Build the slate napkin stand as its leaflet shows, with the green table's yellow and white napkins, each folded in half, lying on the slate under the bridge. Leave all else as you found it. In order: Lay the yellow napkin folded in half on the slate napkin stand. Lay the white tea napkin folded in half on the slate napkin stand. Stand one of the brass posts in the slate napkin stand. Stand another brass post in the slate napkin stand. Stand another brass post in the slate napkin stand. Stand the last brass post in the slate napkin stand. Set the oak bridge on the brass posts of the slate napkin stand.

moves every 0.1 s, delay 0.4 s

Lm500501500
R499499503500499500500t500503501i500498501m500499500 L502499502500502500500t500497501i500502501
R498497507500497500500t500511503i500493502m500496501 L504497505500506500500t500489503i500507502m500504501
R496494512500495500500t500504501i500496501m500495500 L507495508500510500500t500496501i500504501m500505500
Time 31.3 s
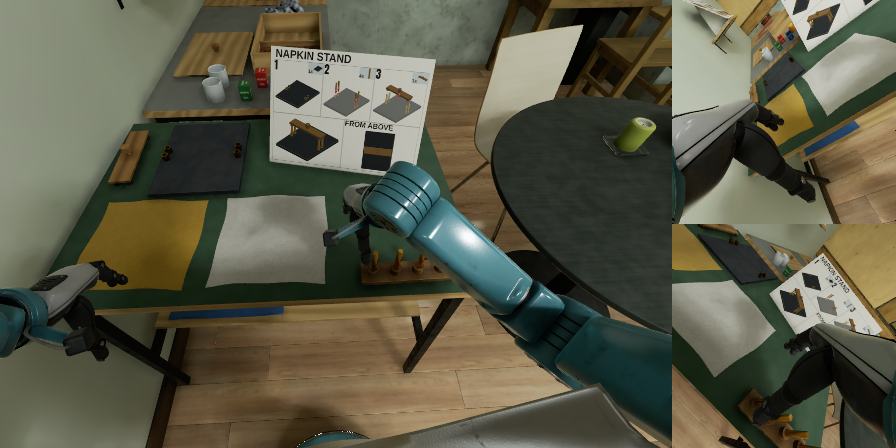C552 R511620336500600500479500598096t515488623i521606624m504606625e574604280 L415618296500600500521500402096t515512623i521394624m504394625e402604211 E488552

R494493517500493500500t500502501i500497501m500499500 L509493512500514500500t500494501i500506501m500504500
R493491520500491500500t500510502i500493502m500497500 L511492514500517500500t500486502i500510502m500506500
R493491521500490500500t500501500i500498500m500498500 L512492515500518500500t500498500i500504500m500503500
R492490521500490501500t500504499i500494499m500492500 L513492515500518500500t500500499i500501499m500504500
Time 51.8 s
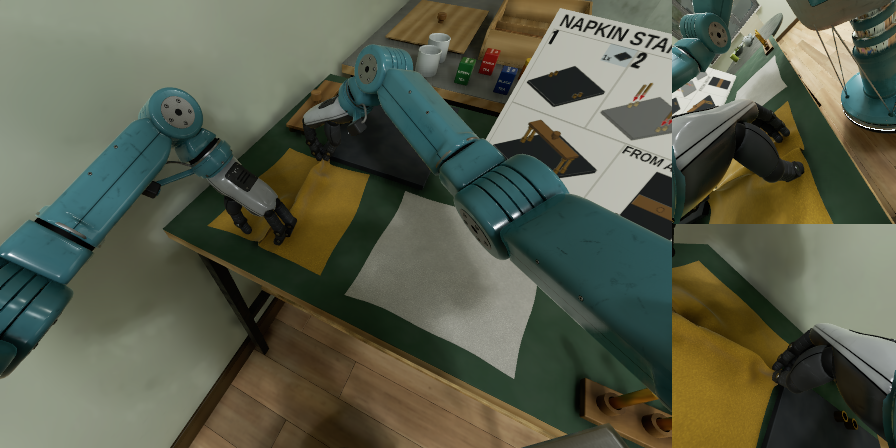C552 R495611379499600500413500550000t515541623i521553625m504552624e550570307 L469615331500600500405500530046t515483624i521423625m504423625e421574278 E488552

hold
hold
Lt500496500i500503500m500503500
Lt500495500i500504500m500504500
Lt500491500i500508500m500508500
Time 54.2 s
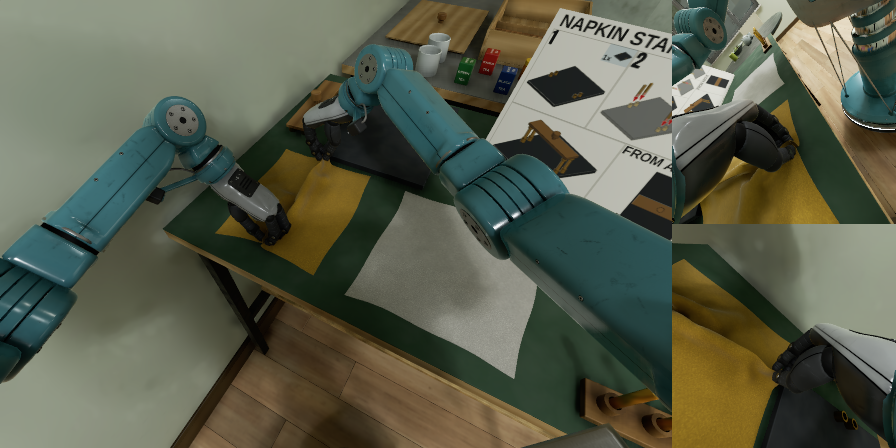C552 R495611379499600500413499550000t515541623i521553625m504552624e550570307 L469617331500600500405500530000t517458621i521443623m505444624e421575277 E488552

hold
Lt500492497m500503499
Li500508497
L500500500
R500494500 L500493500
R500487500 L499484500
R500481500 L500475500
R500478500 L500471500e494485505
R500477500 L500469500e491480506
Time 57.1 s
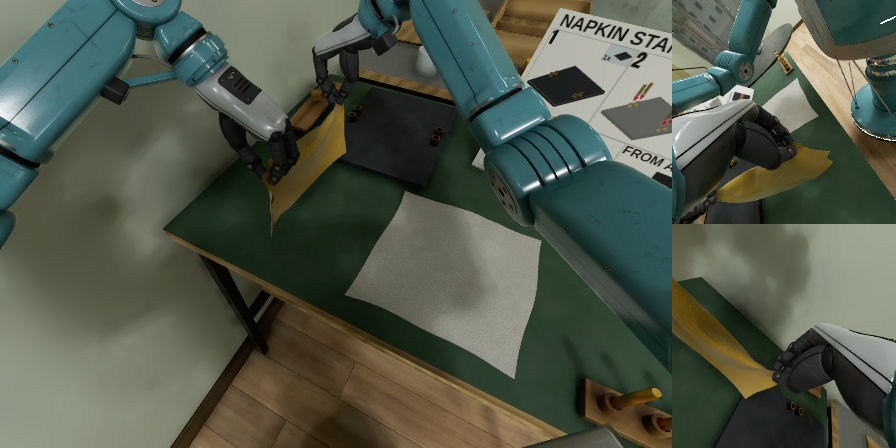C552 R503576379500600506413497550000t515541623i521553625m504552624e556561311 L479576330501600502405500530000t517458622i521443624m504447624e419553284 E488552

R512480499502500499500 L515480498501500500500
R507490499 L508489499
hold
hold
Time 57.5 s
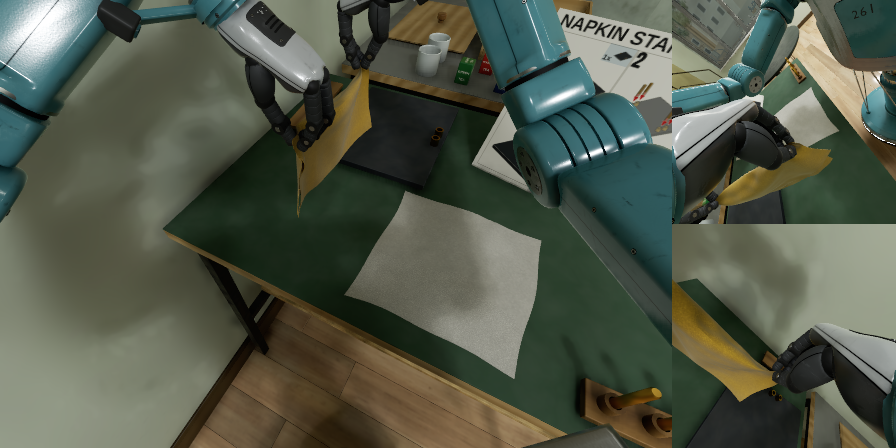C552 R512560378502599513414495551000t515541623i521553625m504552624e562556313 L490560328501600505404500529000t517458622i521443624m504447624e426544287 E488552

hold
B502500499
B510498494
B523495487
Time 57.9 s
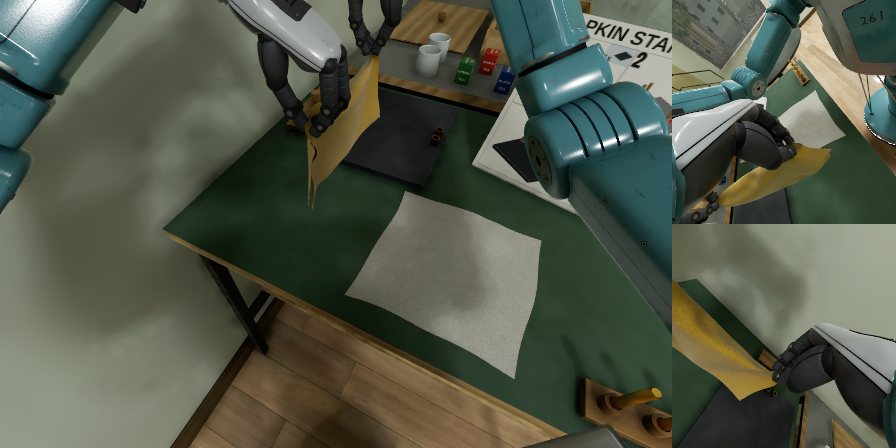C552 R515556378503599514414495550000t515541623i521553625m504552624e564553313 L493556328501600505404500529000t517458622i521443624m504447624e430540288 E488552

R500502503500500500500 B537492479
B547490473
B553489469
B556489468
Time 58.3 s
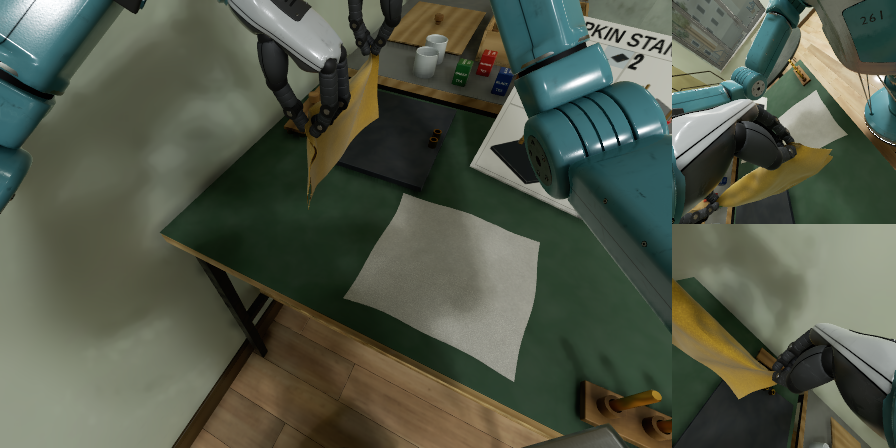C552 R515556378503599514414495550000t515541623i521553625m504552624e564553313 L493556328502600506404500529000t517458622i521443624m504447624e429540287 E488552

B554489469
L500500500 B547490472
B537492478
B525495485
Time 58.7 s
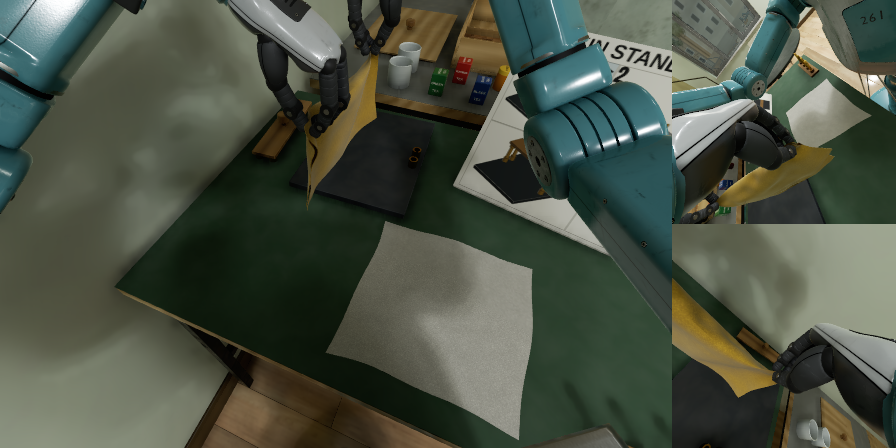C552 R515556378503599514414495550000t515541623i521553625m504552624e563553311 L493556328501600505404500529000t517458622i521444624m504447624e429540284 E488552

B511498493
hold
hold
B501500500
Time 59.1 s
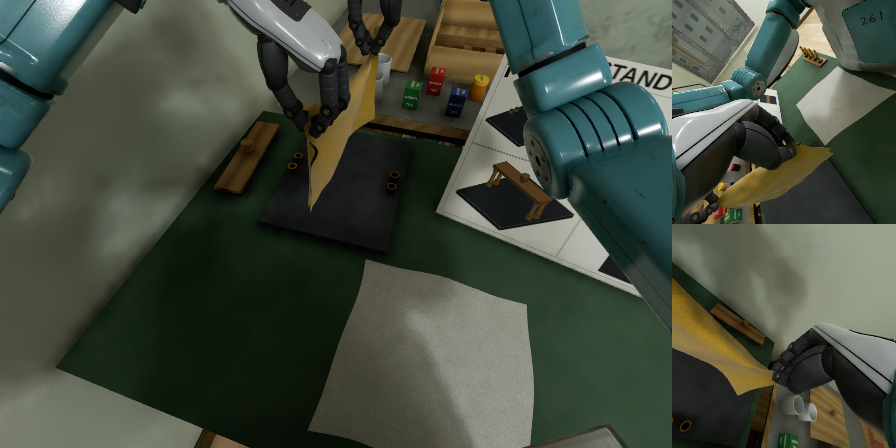C552 R515557378502599514414495550000t515541623i521553625m504552624e563553311 L493556327501600505404500529000t517458622i521444624m504448624e429540286 E488552

hold
hold
hold
R505504502502500500500 L507504501501500500500
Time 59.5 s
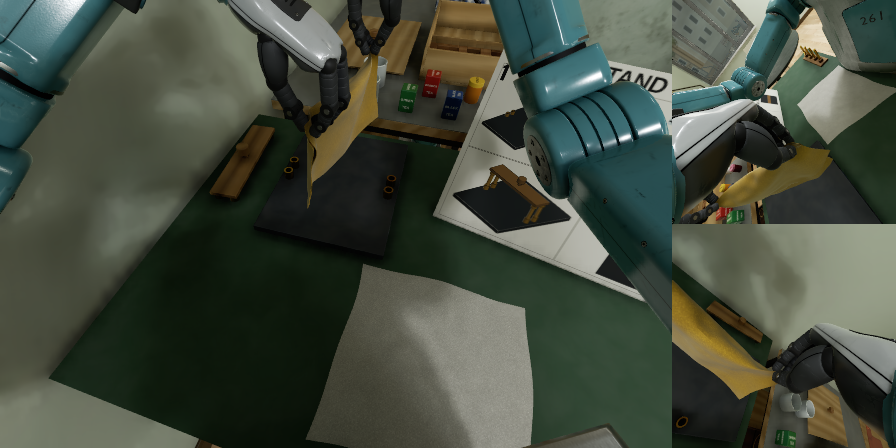C552 R515556378503599514414495550000t515541623i521553625m504552624e564553314 L493556328501600506404500529000t517458622i521444624m504448624e430540289 E488552

R510512506503500499500 L514512505
R516519510505500499500 L522519508502499500500
R518522511507500499500 L527522509503499499500e515504502
R521524513508500499500 L530524510503499499500e515499501
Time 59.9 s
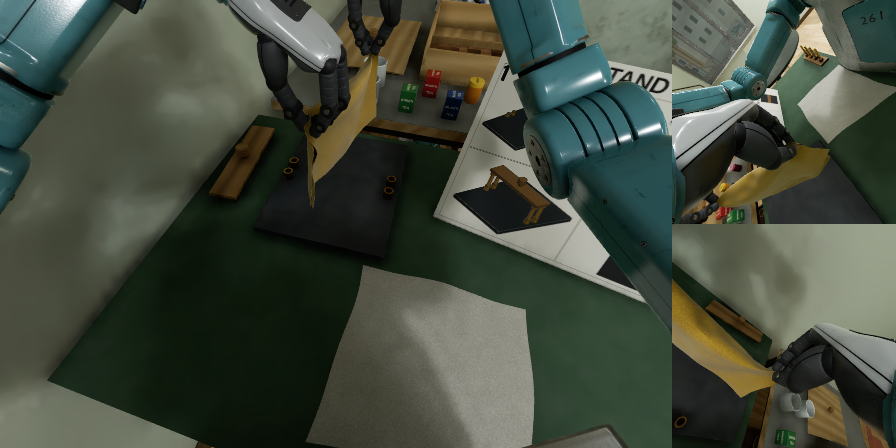C552 R515556378503599515414495550000t515541623i521553625m504552624e564553313 L493556328501600506404500529000t517458622i521444624m504448624e430540288 E488552

R522525514507500499500 L531524511504499499500e516496501
R521525513507500499500 L530524510504499499500e517496501
R518523511507500499500 L527523509503499499500e518496501
R512519509505500499500 L519519507502499499500e513496500
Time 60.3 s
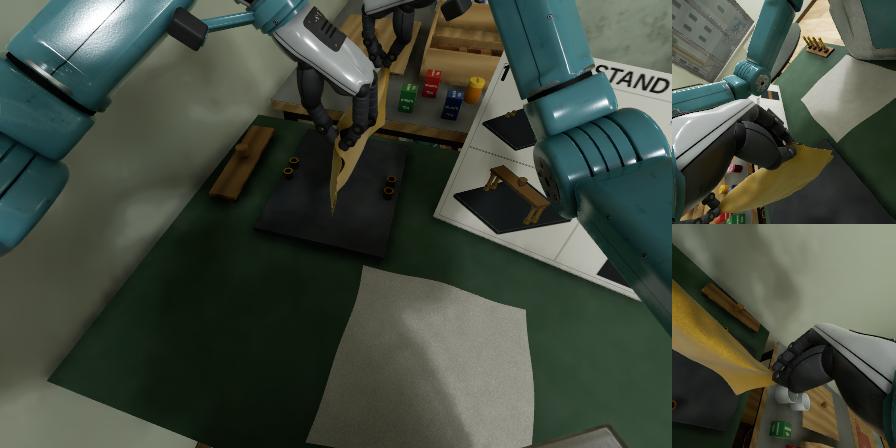C552 R522564382504597523414492550000t515541623i521553625m504552624e569559312 L503565331502600508404499528000t517458622i521444624m504448624e435542289 E488552

R507515507 L510514506e506497499
R502508503501500500500 L503508503
L500503501501500500500
R500500500
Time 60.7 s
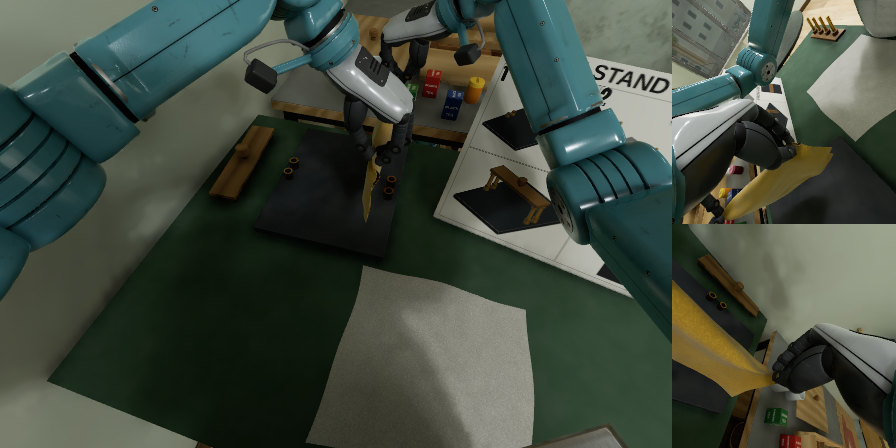C552 R530574388506595532414488549000t515541623i521553625m504552624e575566308 L515575335502599513404499527000t517458622i521444624m504448624e443540289 E488552

hold
hold
hold
hold
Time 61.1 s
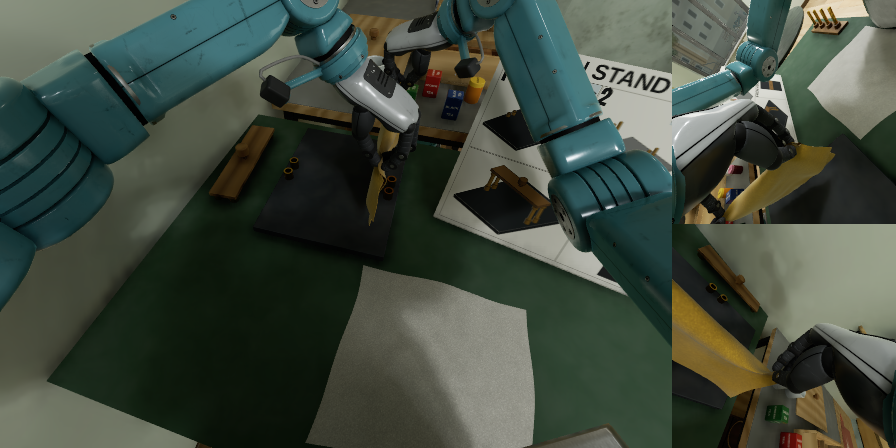C552 R531577389506594533414488549000t515541623i521553625m504552624e576568307 L517578336503599514404499526000t517458622i521444624m504448624e445540289 E488552

R496508498 L496508499e493501500
R492516497500501500500 L492516497e486503500
R488521497 L488520497e483504500
R487521497 L486521497499501499500e484507499
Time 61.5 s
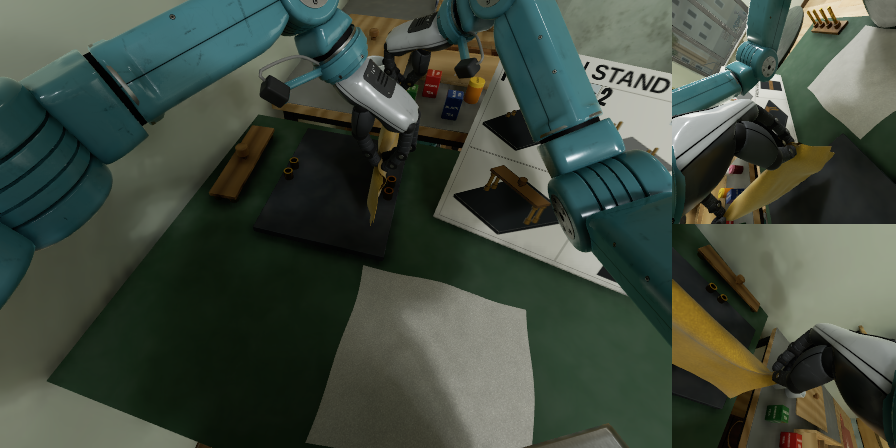C552 R531577389506594533414488549000t515541623i521553625m504552624e576568307 L517577336503599514404499526000t517458622i521444624m504448624e445540289 E488552

R486521499 L485520499
R484520501 L483519502
R481518503 L482518504
R481516505 L481517505
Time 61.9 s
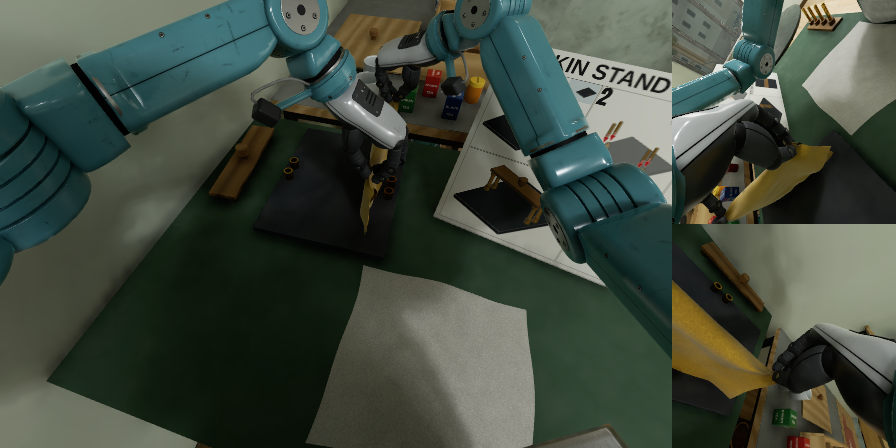C552 R528584388506594533414488550000t515541623i521553625m504552624e575572306 L513584335503599514404499526000t517458622i521444624m504448624e440541289 E488552

R481516505 L481516505
R481515506 L480516505
R480515506 L480515506
R480516505 L481515506
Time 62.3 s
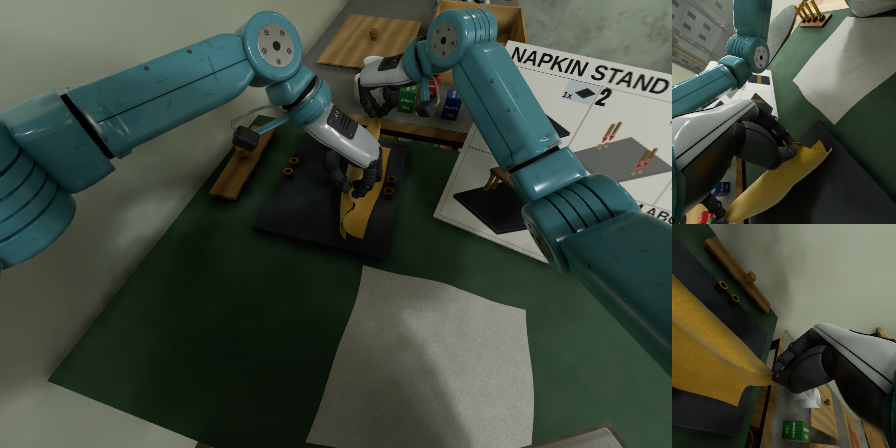C552 R520592389506594533414488550000t515541623i521553625m504552624e571575305 L506592336504599513404500527000t517458622i521444624m504448624e434545289 E488552

R481516505 L481516505
R481515505 L481516505
R480515505 L480516505
R481516505 L481516505
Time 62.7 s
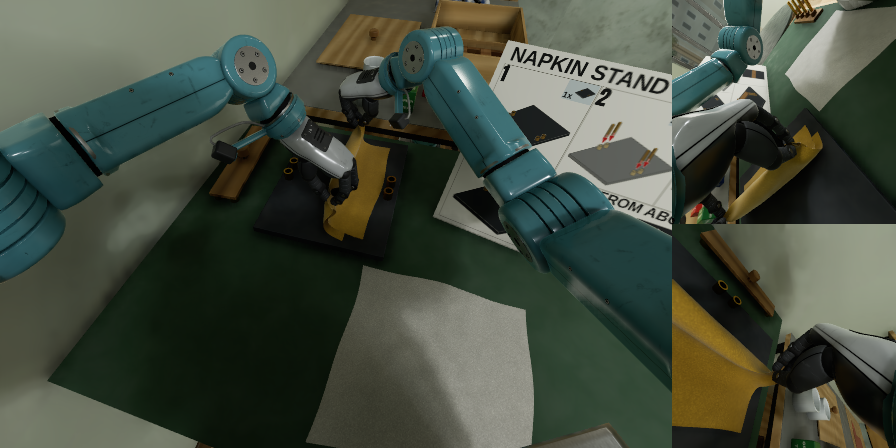C552 R512599391506594533414488550000t515541623i521553625m504552624e565575305 L497599339504599513404500527000t517458622i521444624m504448624e430550288 E488552

R483514505 L483515505
R486511504 L485512505
R491507502 L491507503
R497503501
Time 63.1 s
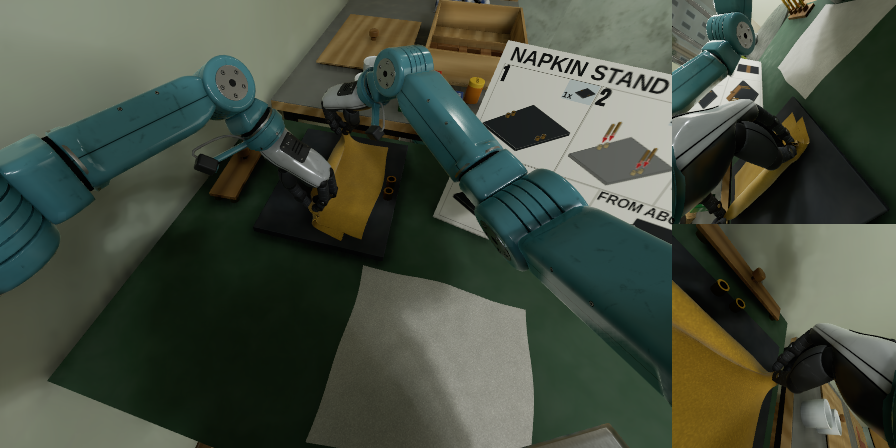C552 R504606394506594533414488550000t515541623i521553625m504552624e557575306 L489606341504599513404500527000t517458622i521444624m504448624e426554286 E488552

hold
hold
hold
hold
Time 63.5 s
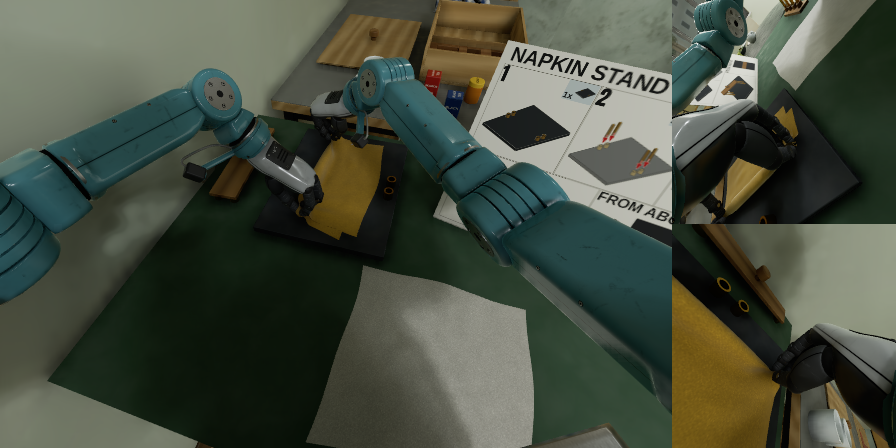C552 R499610395506594533414488550000t515541623i521553625m504552624e551573306 L484610342504599513404500527000t517458622i521444624m504448624e425556285 E488552

hold
R501500500 L501499500
hold
hold
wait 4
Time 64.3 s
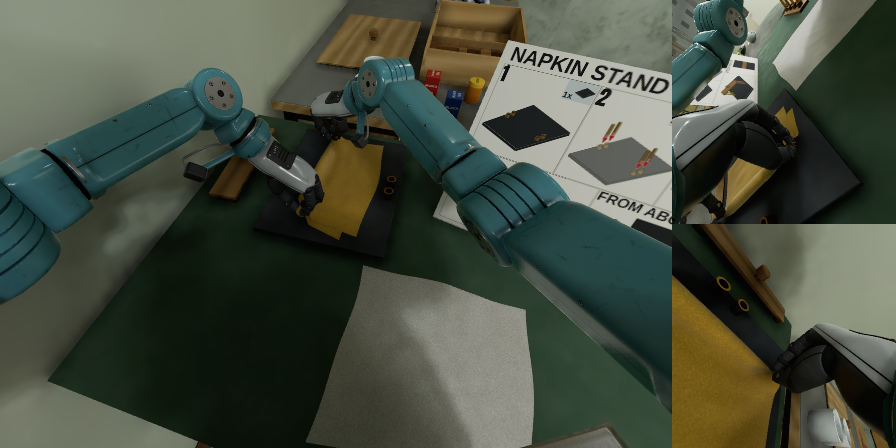C552 R499610395506594533414488550000t515541623i521553625m504552624e551573306 L484610342504599513404500527000t517458622i521444624m504448624e425556286 E488552

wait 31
R499500500 L497501501
R498500501 L494502501e497497500
R497500501 L493502502
R497500501 L494501502
L497501501
hold
hold
L500500500
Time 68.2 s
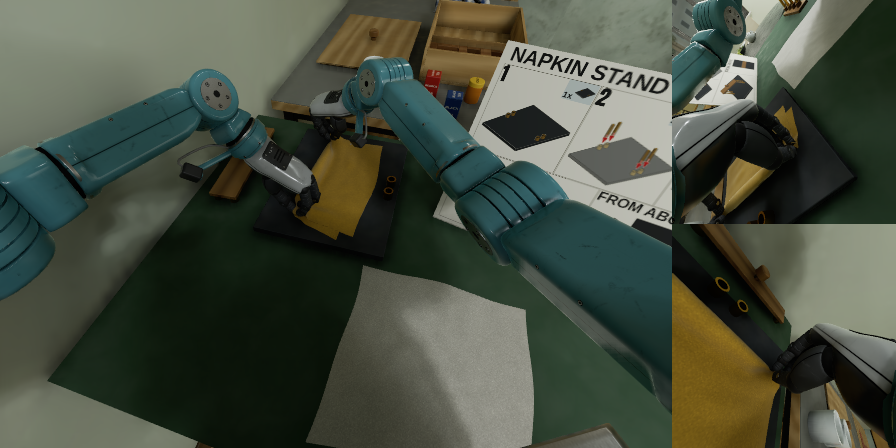C552 R498610395506594533414488550000t515541623i521553625m504552624e551572306 L482610343504599513404500527000t517458622i521444624m504447624e425555285 E488552

hold
R500500500
hold
R499494500 L500494500499500501500
R498485500 L501485500497500501500
R498476501 L502476501495500501500
R498470501 L502472501493500502500
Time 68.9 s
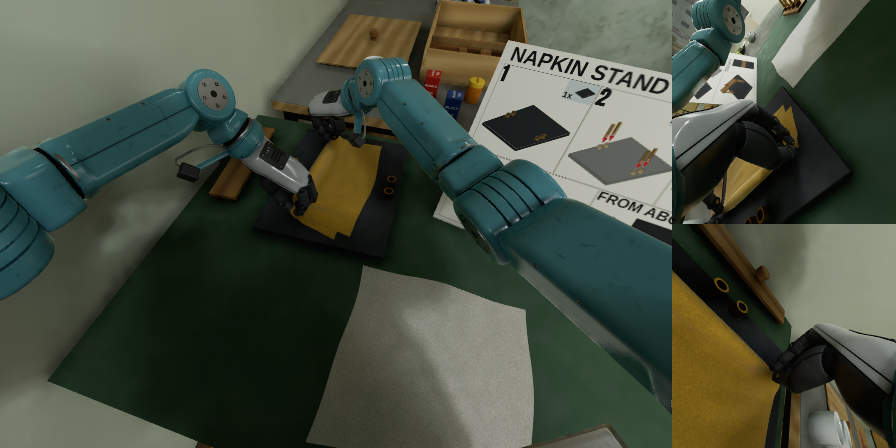C552 R498610395506594533414488550000t515541623i521553625m504552624e550572307 L482611343504599513404500527000t517458622i521444624m504447624e424555285 E488552

R497467502 L500470501493500502500
R496468501 L499469501494500502500
R494468501 L498469501495500502500
R494467502 L497469501496500502500
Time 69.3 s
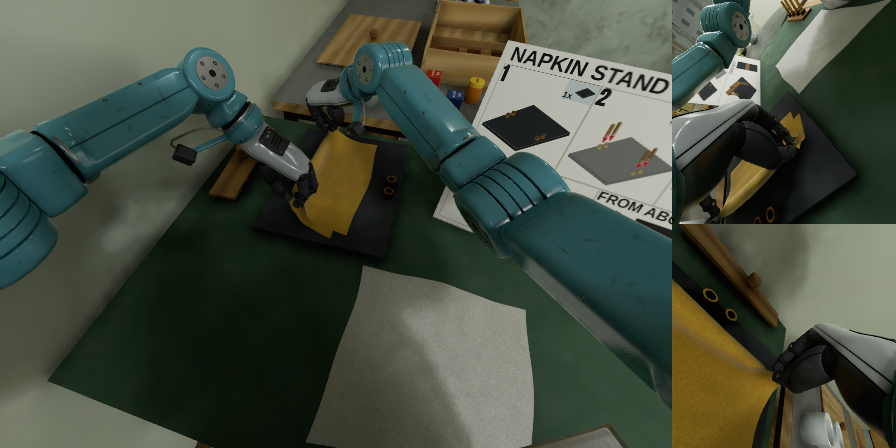C552 R497603396506594533414488550000t515541623i521553625m504552624e550570307 L482604343502600508404500527000t517458622i521444624m504448624e426552286 E488552

R494471502 L496473502497500501500
R495477501 L496478501497500501500
R497486501 L497486501
R499494500
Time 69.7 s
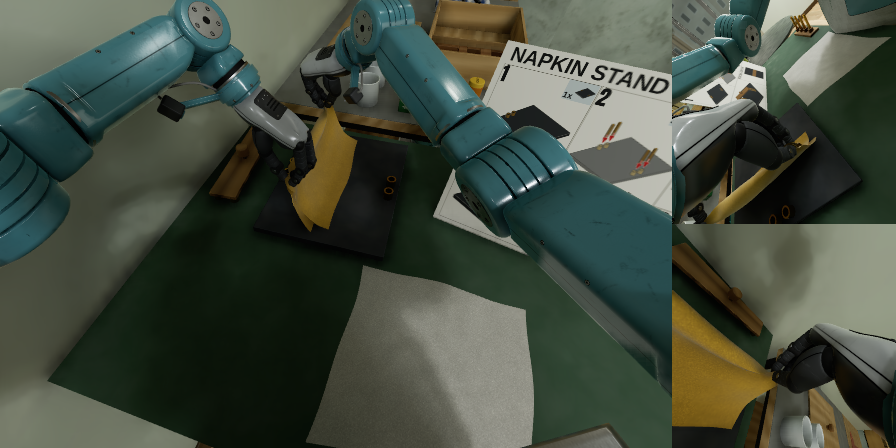C552 R495589396506594533414488550000t515541623i521553625m504552624e549563310 L481590343499600499404500527000t517458622i521444624m504448624e433545289 E488552

hold
hold
hold
hold
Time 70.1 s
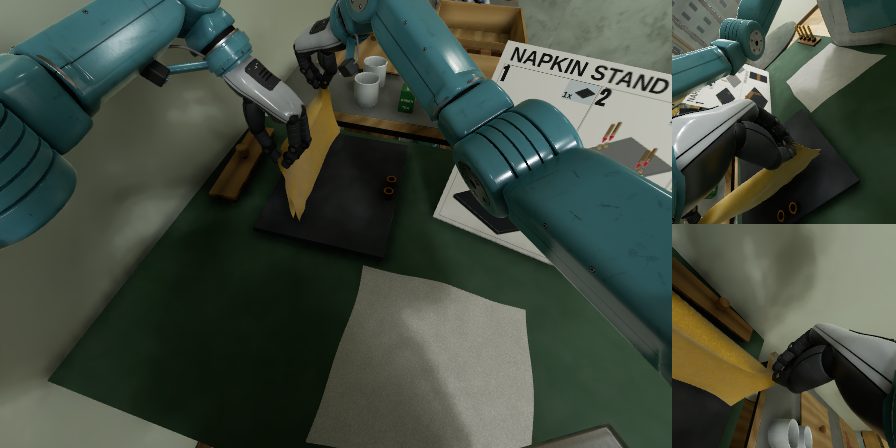C552 R494581397506594533414488550000t515541623i521553625m504552624e546557311 L480582344498600496404499527000t517458622i521444624m504448624e438539289 E488552

hold
hold
hold
hold
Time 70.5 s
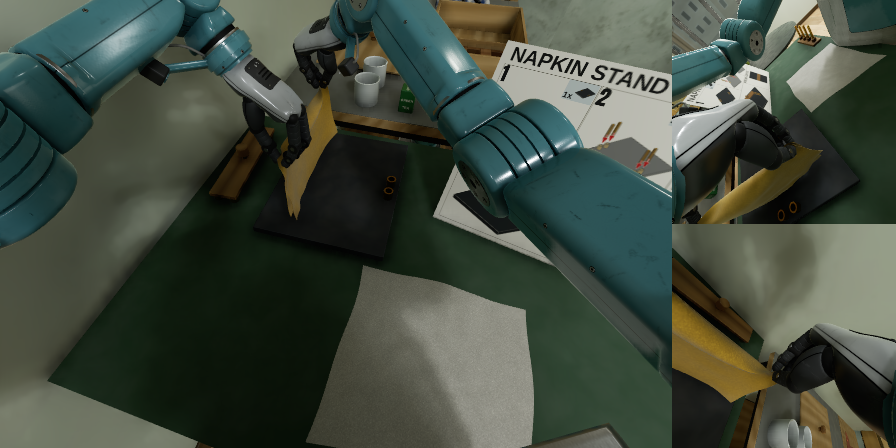C552 R494580397506594533414488550000t515541623i521553625m504552624e546557311 L480582344498600496404499527000t517458622i521444624m504448624e438539289 E488552

hold
hold
hold
hold
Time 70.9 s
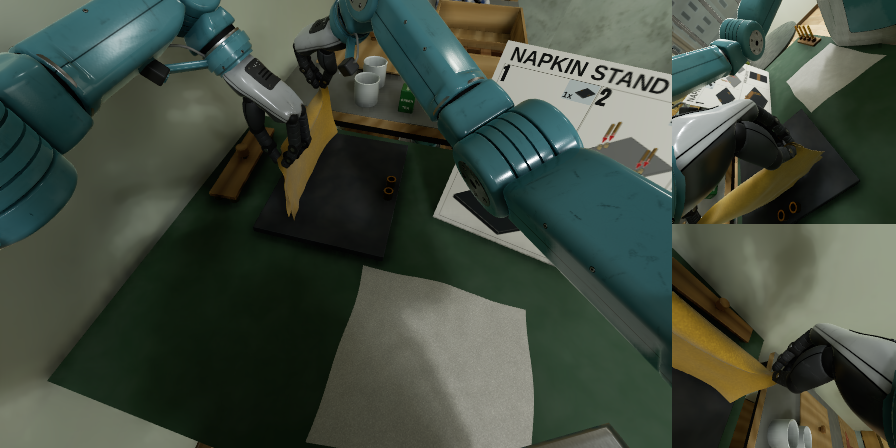C552 R494580397506594533414488550000t515541623i521553625m504552624e546557311 L480582344498600496404499527000t517458622i521444624m504448624e438539289 E488552

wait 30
R498498501498500503500 L500498500501500499500
R496496502497500507500 L499496500502500499500
R494495503495500511500 L497495500502500499500
R495495503494500513500 L497494500503500499500
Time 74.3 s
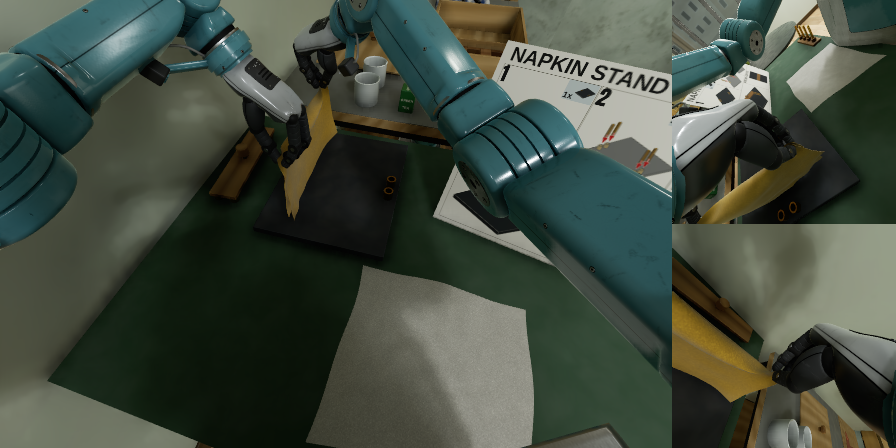C552 R494580397506594533414488550000t515541623i521553625m504552624e546557311 L480582344498600496404499527000t517458622i521444624m504448624e438539289 E488552

R497498503494499512500 L498497500503500499500
R500504501496499510500 L500503499502500499500e489500499
R506513499498500506500 L505513499
R512520498499500502500 L509520498501500500500
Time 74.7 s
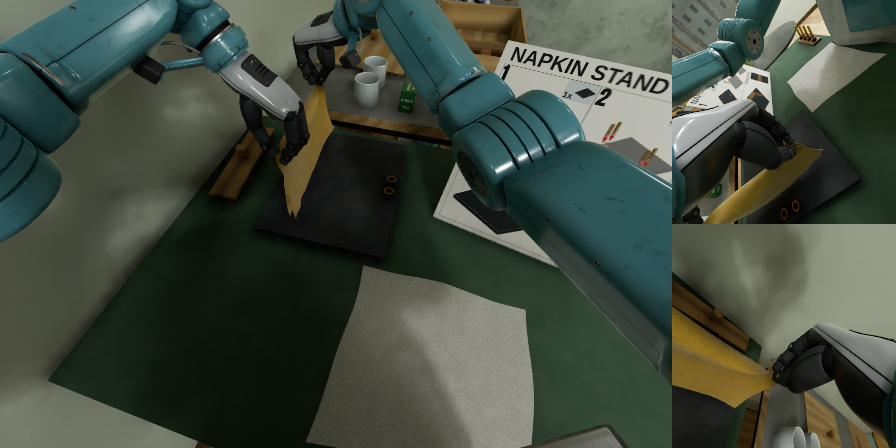C552 R491579397495596528416481550000t515541623i521553625m504552624e545554311 L479581344500600499404500527000t517458622i521444624m504448624e435539289 E488552

R516520496500500499500m500497499 L513521497
R518518494501500498500 L514519496500500500500
R521516493501500497500 L517518495
R522515493501500496500 L519516494
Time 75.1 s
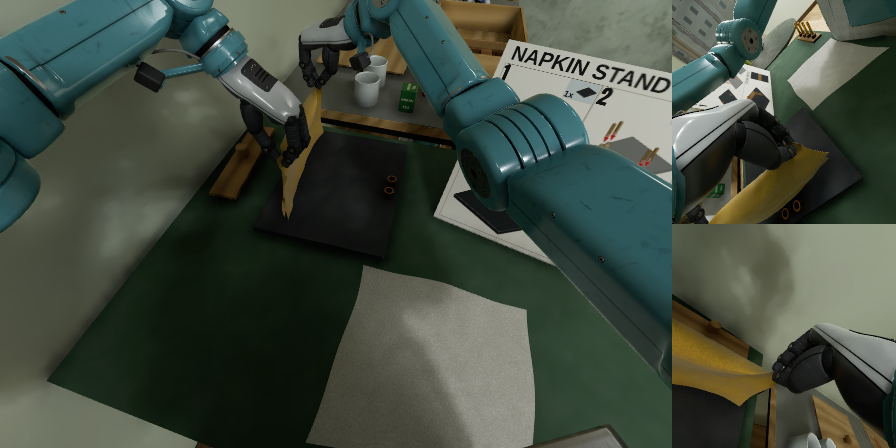C552 R492582397483596523418473551000t515541623i521553625m504552624e547555311 L481583343500600502404500527000t517458622i521444624m504448624e431539288 E488552

R520515494502501495500 L519515495
R519517494502501495500 L518516495
R519519494502500495500 L517516495499500500500
R518519494502500494500 L517516495
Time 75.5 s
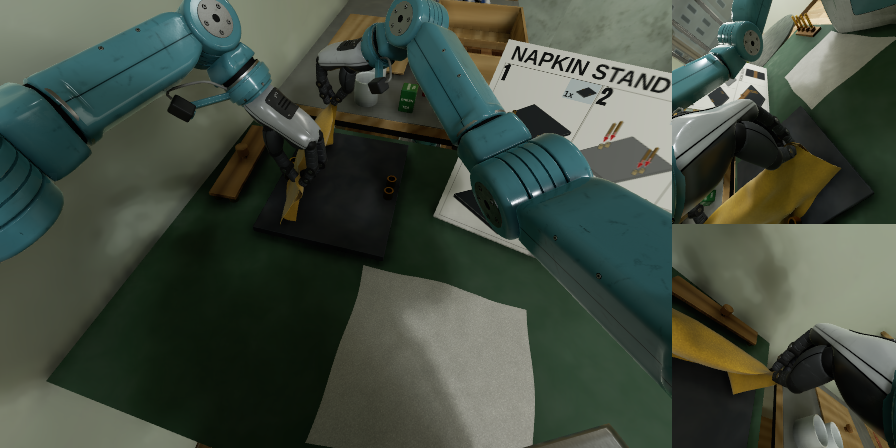C552 R500589395486596524417476551000t515541623i521553625m504552624e553565310 L487591342500600502404500527000t517458622i521444624m504448624e432544288 E488552

R518519495503500494500 L517516496
R518519495503500495500 L517517495
R518519494502500495500 L518517495
R517518494502500495500 L517516495
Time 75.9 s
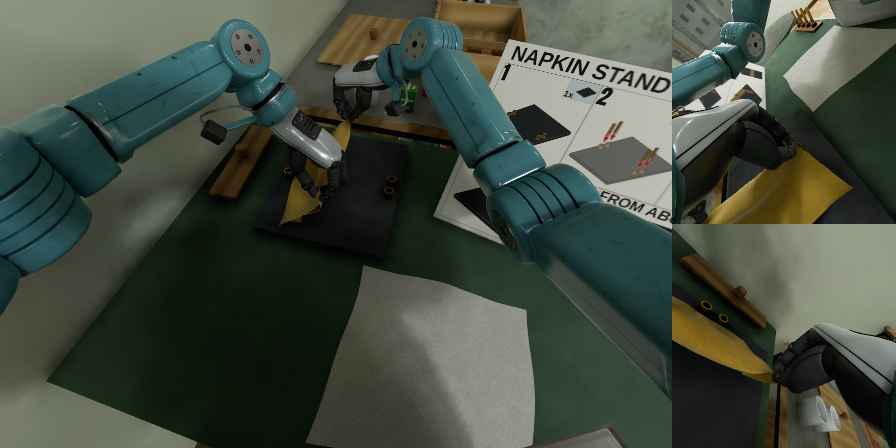C552 R509596392494596527416480551000t515541623i521553625m504552624e560573307 L495598339500600501404500527000t517458622i521444624m504448624e436548288 E488552

R516517495502500495500 L515515496e513503500
R514515496502500495500 L513512496499500500500e513502499
R508509497 L508507498
L503503499500500500500
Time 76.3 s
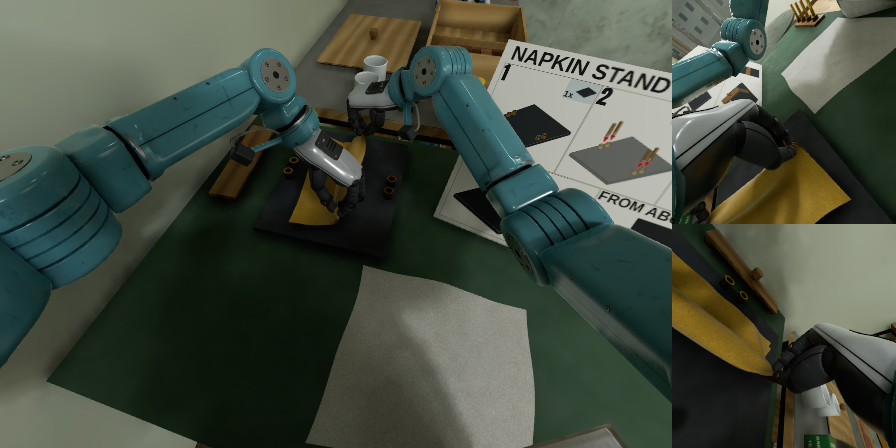C552 R517604390502595531415485550000t515541623i521553625m504552624e566579303 L502605337500600501404500527000t517458622i521444624m504448624e441552288 E488552

hold
hold
hold
R503494500 L503494500
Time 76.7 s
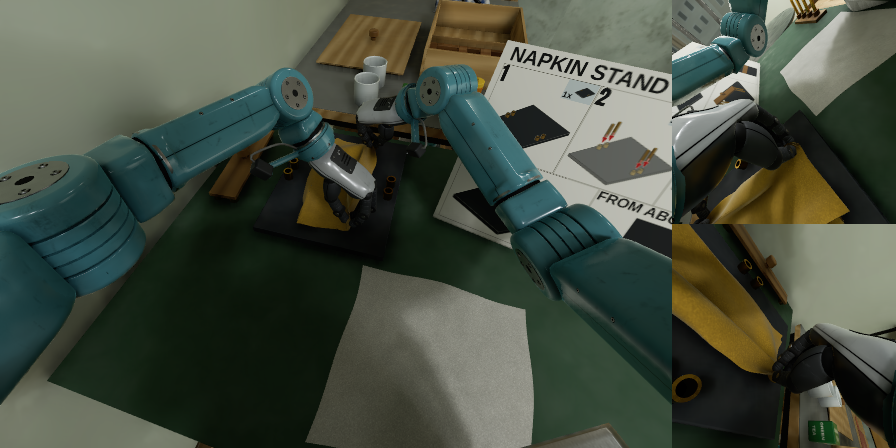C552 R522610389506594533414488550000t515541623i521553625m504552624e570583300 L506610336500600500404500527000t517458622i521444624m504448624e445554288 E488552

R506489499 L505489499
R507491498 L507491498
R506498498 L506498498
R504506499 L504505499
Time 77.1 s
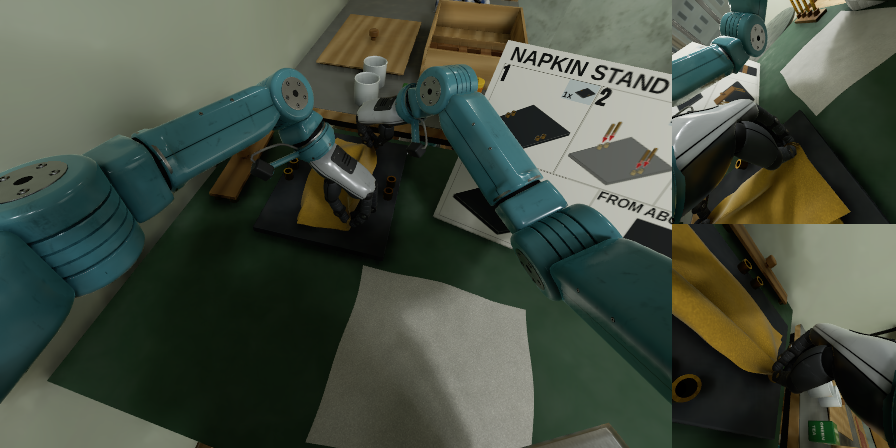C552 R522610389506594533414488550000t515541623i521553625m504552624e570583300 L507610336500600500404500527000t517458622i521444624m504448624e445554288 E488552

R502511500 L502510499
R500509500 L501509500
L500504500
R500500500
